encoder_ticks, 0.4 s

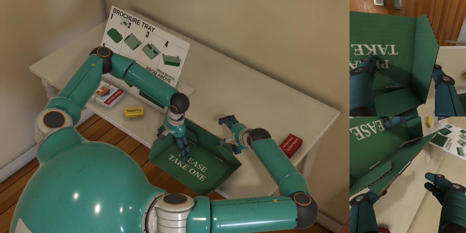R joints 93 72 -70 109 95 -32 -11, 570 -70 115, 33 69 -64, 28 58 77, 72, tips 0 -45 145, 12 44 147, -12 44 146. L joints 114 50 -91 107 89 -83 -9, 463 102 29, 0 17 -99, 3 99 17, 108, tips 0 50 152, 12 -75 147, -12 -75 146. Torso joints 381. Base. Camera -446 -685 1369, 54 46 -70, 64 -77 0
3108,2871,1251,3284,3134,1682,1917,72,0,-45,145,12,44,147,-12,44,146,3348,2612,1014,3263,3063,1104,1940,108,0,50,152,12,-75,147,-12,-75,146,381,0,0,2048

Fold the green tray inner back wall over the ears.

3099,2859,1264,3251,3205,1649,1838,73,0,-45,146,12,44,147,-12,44,146,3348,2594,1003,3253,3056,1097,1953,94,0,36,153,12,-76,147,-12,-74,147,381,0,0,2048
